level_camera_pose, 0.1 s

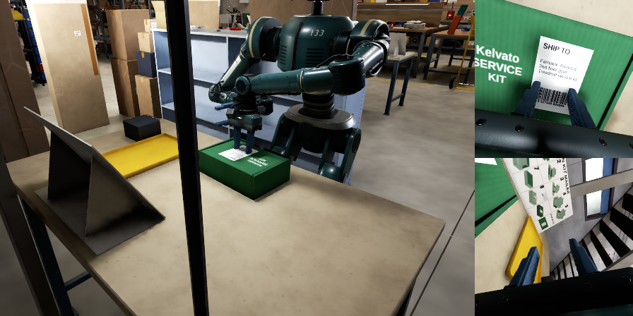R -70 376 1138, -85 2 -52, -3 -100 1, 50. L 14 436 983, -7 100 -5, -70 -1 72, 44. Base. Camera 527, 0 43 90, 100 1 0
R482594535415502448497400501050 L504609496493600495430499572044 B500500500

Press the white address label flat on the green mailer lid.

R483594535 L505607498493600495430498571044
